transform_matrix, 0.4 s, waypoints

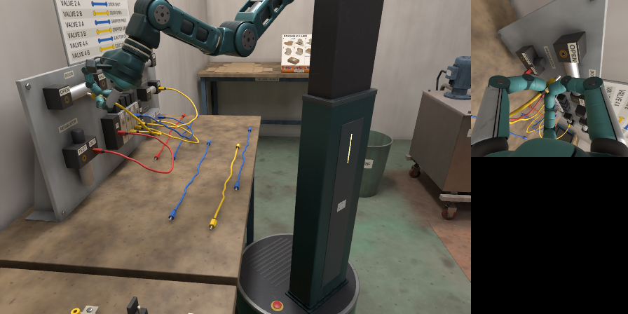R 119 646 1103, 67 42 -61, 74 -34 58, 9, tips 0 -15 136, 6 4 131, -14 8 136. Base. Camera -690 864 1290, 71 -56 -42, -62 -78 -2
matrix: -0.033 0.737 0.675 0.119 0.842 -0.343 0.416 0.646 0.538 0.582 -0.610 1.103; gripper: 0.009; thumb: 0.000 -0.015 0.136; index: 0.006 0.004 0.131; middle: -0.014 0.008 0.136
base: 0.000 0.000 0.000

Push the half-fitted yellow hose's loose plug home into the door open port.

matrix: -0.073 0.730 0.680 0.130 0.846 -0.316 0.430 0.679 0.528 0.607 -0.594 1.094; gripper: 0.000; thumb: 0.000 -0.007 0.130; index: 0.007 0.002 0.132; middle: -0.007 -0.003 0.128
base: 0.000 0.000 0.001
